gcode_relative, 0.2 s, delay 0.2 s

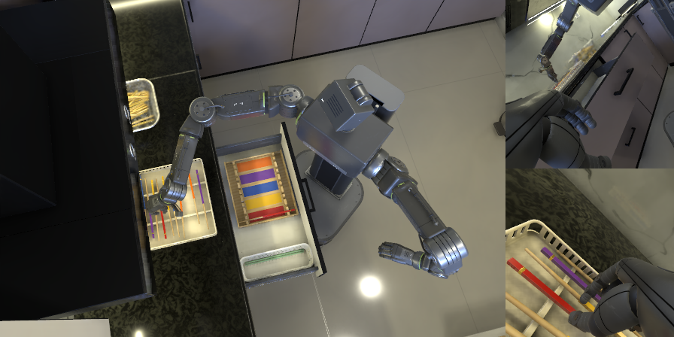R 645 -370 246, -2 2 -100, 80 -60 -3, 2, tips 19 26 105, 18 52 106, 4 29 64, -7 28 54, -17 30 50. L 199 388 222, 9 -33 -94, -24 91 -34, 36, tips 13 -15 105, 18 -63 105, 3 -64 106, -10 -64 102, -23 -66 92. Base. Camera 696 162 1847, -24 -22 -94, -64 76 -1

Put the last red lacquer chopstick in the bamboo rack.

T1 G91 G1 X0.3 Y-1.7 Z-9.1 A-1.1 B-1.1 C0.0 S1.7
T2 G91 G1 X0.0 Y0.0 Z0.0 A0.0 B0.0 C0.0 S36.3
